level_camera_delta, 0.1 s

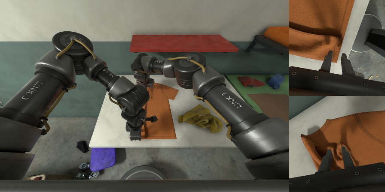R 22 533 563, 16 88 45, 94 -1 -33, 27. L -38 547 207, 0 100 0, 1 0 -100, 24. Base. Head 0 49. Camera 1394, 0 75 66, 100 0 0

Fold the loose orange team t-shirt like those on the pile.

R507478500501497500500 L489474502501494496500 B500500500
